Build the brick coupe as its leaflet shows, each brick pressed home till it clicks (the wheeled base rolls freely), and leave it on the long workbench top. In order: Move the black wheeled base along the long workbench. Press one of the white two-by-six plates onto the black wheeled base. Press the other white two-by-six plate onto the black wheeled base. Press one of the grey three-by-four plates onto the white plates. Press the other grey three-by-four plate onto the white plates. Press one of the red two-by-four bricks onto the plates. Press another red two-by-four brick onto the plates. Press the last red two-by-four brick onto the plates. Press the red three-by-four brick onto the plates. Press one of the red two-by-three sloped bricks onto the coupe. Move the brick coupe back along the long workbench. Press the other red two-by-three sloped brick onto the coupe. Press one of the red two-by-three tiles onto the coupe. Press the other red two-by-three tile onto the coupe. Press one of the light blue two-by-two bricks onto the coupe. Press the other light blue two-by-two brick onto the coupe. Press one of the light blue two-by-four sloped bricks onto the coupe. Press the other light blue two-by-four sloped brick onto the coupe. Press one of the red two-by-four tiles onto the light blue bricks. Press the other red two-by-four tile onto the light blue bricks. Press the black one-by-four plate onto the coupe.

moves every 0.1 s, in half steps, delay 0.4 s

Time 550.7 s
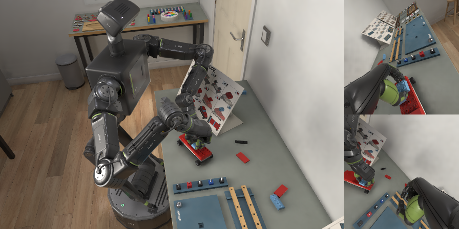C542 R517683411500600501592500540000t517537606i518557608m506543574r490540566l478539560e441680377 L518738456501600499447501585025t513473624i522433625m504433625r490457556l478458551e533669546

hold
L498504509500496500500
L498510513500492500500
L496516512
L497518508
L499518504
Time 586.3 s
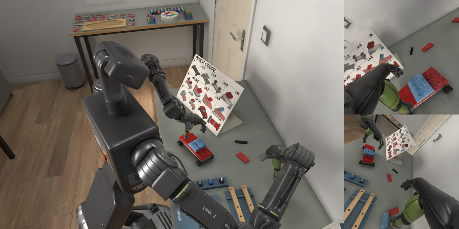C542 R588711398499600500501500600090t515494624i524599625m506600625r490540566l478539560e543689324 L518734474501600499411501454080t515503624i524408625m506408625r490459561l478460555e461667530

R525584484498478499500 L482420564502526501500l501500502
R516568489498484499500 L483418565502526501500
R507548498 L482416567500526500500
R503522500500498497500 L481418568500526500500e436482492
R498506499 L479422567502526501500
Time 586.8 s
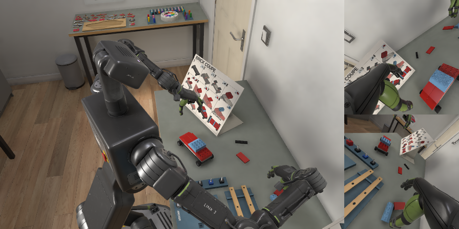C542 R598737394499600501475499597090t515494624i524599625m506600625r490540566l478539560e544696332 L513712492500600498403500477076t515499624i524408625m506408625r490460566l478460558e433652538

L480430566502524501500
L482440564500522500500
L484468551500518500500
L488492536502514501500
L494500518
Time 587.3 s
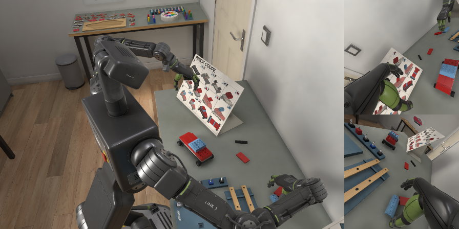C542 R600749392500600500468500595090t515494624i524599625m506600625r490540566l478539560e545699338 L509690510500600499400500501075t515498624i524408625m506408625r490460566l479460559e413647537

hold
hold
hold
hold
L497498500
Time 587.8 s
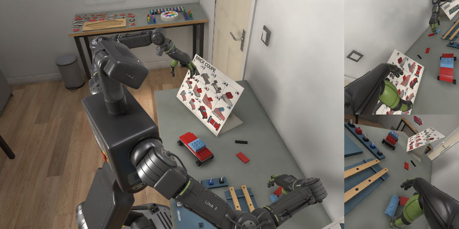C542 R600749392500600500468500595090t515494624i524599625m506600625r490540566l478539560e545699338 L506682522500600499401500515075t515498624i524408625m506408625r490460566l479460559e409648536

hold
hold
R502510497
R506526495500502500500
R504536495
R501538496
